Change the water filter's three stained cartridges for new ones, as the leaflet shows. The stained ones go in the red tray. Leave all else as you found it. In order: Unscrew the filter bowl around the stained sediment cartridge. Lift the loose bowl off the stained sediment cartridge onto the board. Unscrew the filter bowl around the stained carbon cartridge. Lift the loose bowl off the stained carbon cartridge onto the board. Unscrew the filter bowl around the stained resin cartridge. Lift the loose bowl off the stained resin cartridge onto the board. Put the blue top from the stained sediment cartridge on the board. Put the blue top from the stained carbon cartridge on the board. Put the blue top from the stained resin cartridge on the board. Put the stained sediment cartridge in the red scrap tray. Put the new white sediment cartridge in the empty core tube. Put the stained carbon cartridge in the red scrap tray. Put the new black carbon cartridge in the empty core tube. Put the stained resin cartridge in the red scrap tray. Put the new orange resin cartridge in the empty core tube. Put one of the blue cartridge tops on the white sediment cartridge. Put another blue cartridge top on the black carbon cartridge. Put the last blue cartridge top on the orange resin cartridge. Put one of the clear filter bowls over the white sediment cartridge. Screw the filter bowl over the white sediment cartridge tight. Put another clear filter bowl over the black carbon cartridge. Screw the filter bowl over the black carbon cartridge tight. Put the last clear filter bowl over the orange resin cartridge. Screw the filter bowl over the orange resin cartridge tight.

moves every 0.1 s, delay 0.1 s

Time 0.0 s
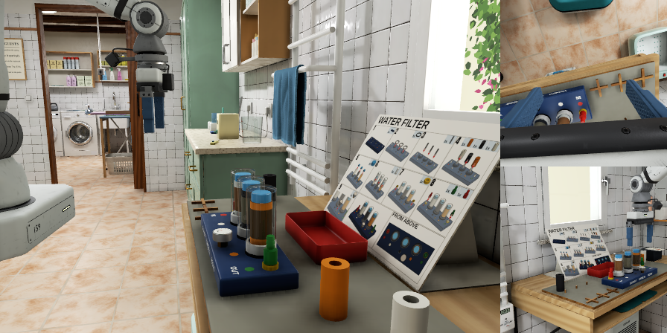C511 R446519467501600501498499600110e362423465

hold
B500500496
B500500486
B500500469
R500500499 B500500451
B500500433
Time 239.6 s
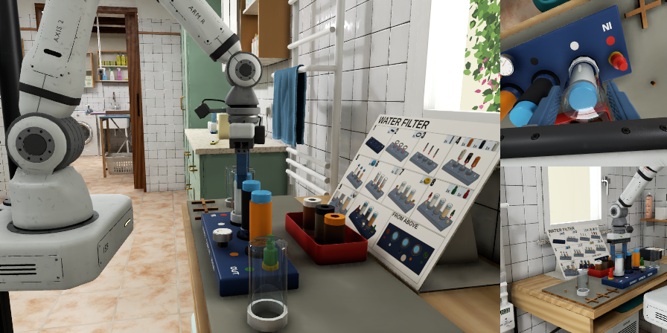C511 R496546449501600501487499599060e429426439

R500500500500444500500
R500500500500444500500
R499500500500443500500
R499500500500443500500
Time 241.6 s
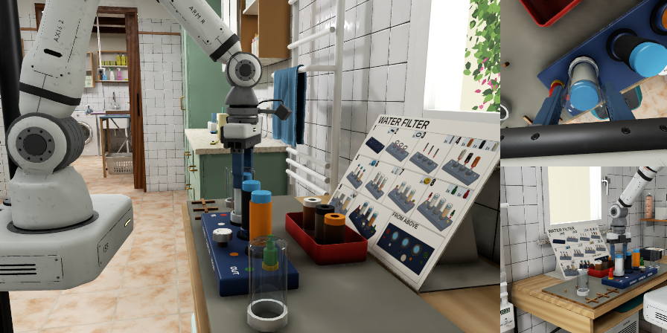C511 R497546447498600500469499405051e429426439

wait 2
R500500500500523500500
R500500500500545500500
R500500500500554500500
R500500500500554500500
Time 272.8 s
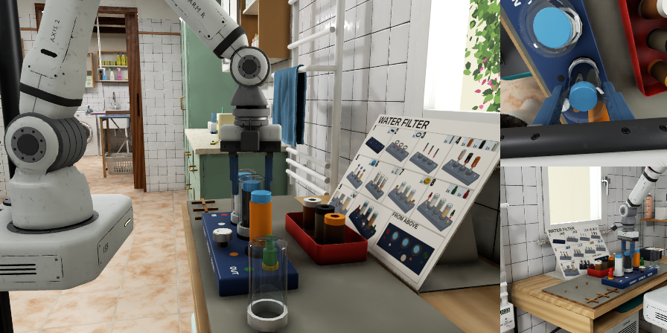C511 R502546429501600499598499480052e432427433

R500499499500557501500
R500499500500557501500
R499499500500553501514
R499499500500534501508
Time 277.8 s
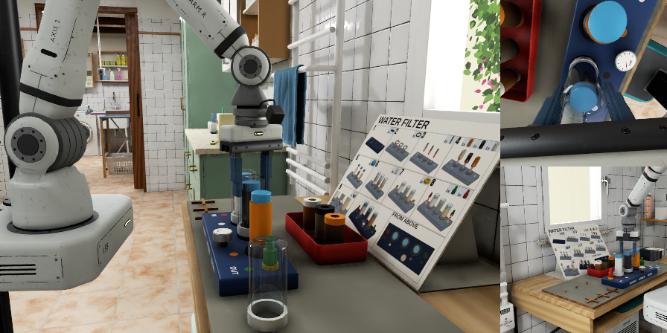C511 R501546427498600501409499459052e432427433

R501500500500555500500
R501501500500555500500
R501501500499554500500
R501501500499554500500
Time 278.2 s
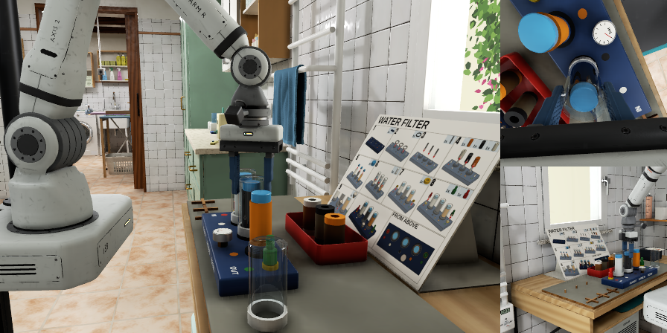C511 R500546428500600502411499546052e432427433

R501501500500555500500
R501501500500555500500
R501501500500554500500
R500501500500554500500
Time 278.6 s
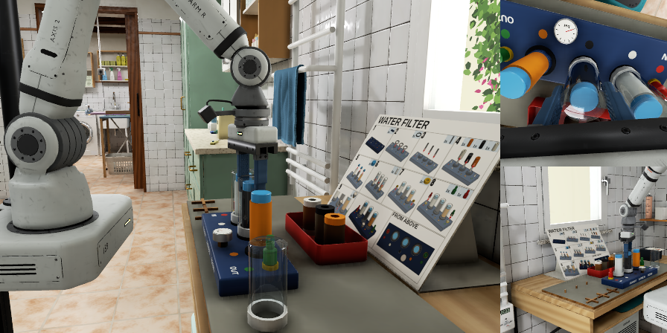C511 R500547429501600501472499596052e432427433

R500501500500554500500
R500501500500555501500
R500501500500555501500
R500501500500554501500
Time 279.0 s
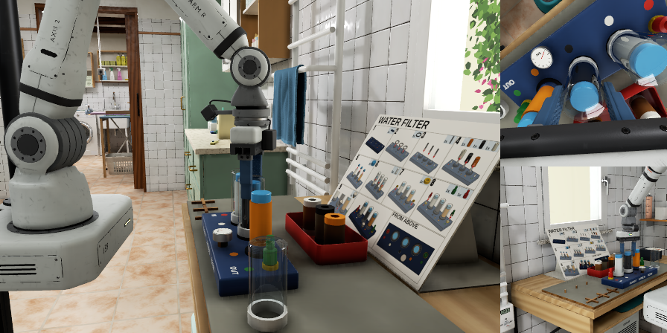C511 R501547429501600501541499591052e432427433

R500501500500554501500
R500501500500555501500
R500501501500553501500
R500501500500546501500
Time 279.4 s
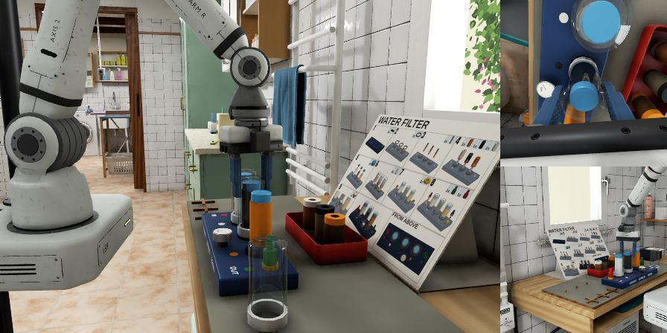C511 R502547429501600499594499534052e432427433

R500501500500538501500
R500501500500535501500
R500501500500533500500
R500501500500522500500
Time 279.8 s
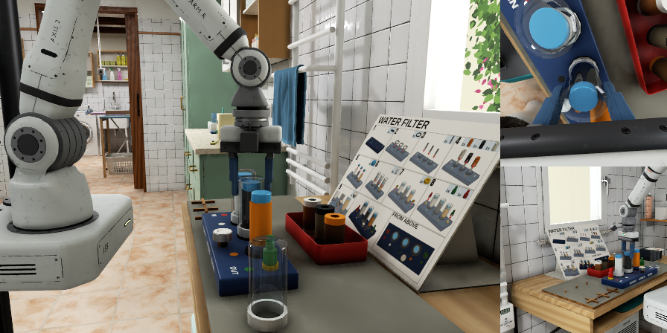C511 R502547429500600499598499480052e433427433

R500500500500509500500
hold
hold
R500500500500503500514
R500500500500503500512
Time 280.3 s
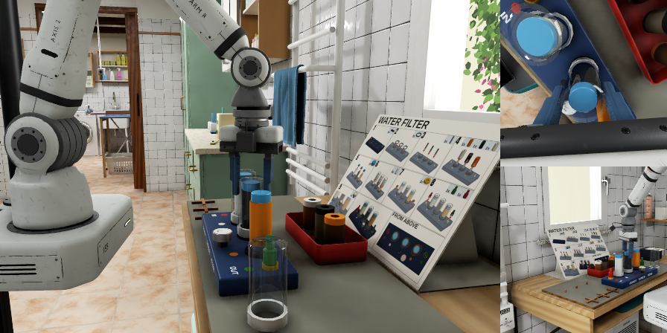C511 R502547429500600499595500469051e433427433

hold
hold
R500498500500499500500
R500487500500492500500
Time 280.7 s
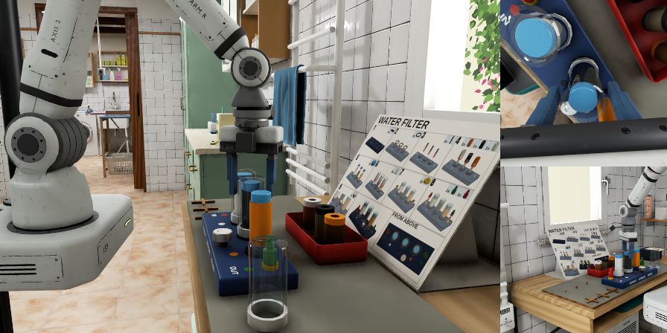C511 R502547428500600499594500467063e433427433

R500474500500485500500
R499468497500481500500
R499470491500481500503
R502477476500481500500
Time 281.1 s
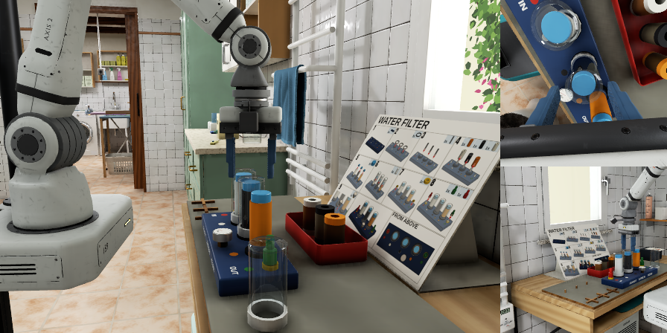C511 R502536428501600499599499489063e427426433

R503484461500481500500
R505492451500480500500
R504498447500480500500
R504503445500481500500
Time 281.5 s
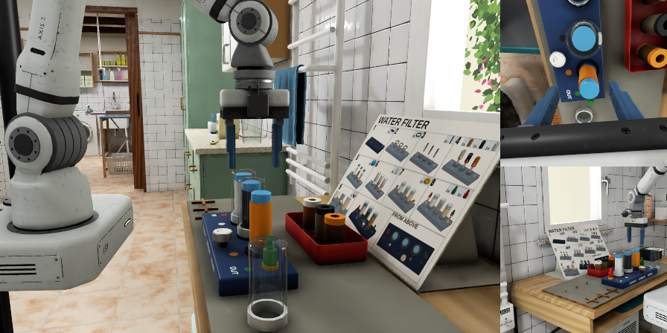C511 R504530411501600500598499518066e425425430

R504506443499481500500
R506509443499481500500
R507510444499480500500
R507513446499480500500
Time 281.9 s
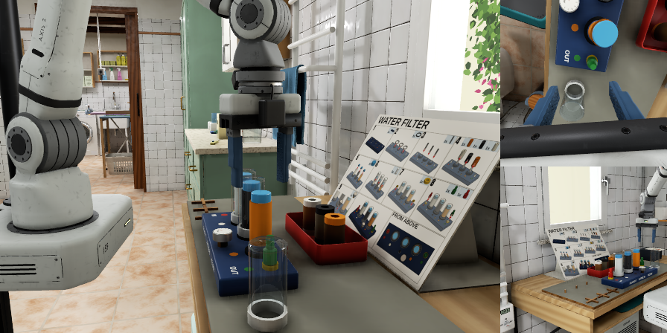C511 R506534385501600500588499548066e434429419

R505516451499481500500
R504521465499481500500
R502522479499482500500
R501515491499488500500
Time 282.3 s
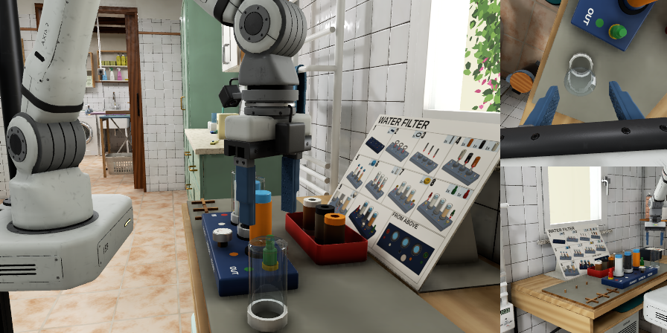C511 R507540370501600500573499568066e440433411

hold
hold
hold
R499512500
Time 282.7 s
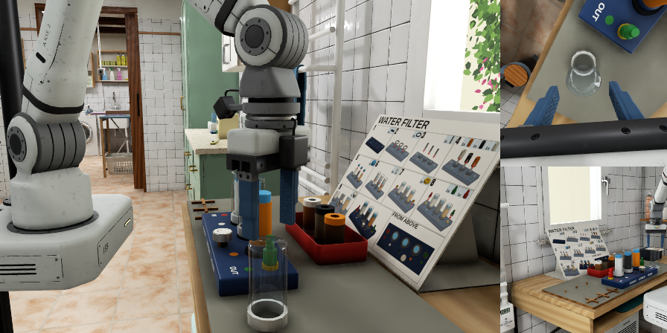C511 R507543368501600500568499573066e442434410

R497524500
R497529501
R499526501
R499517501
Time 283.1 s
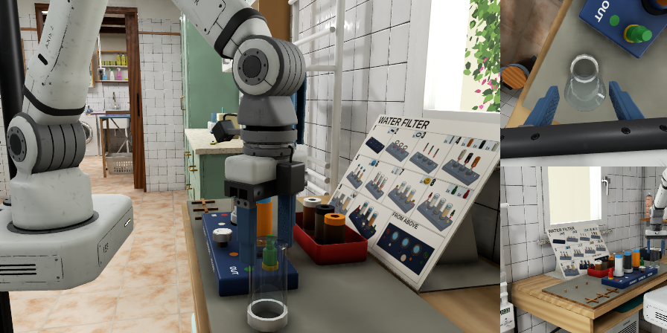C511 R506554369501600500568499573066e446437407

hold
hold
R500499500500500500475
hold
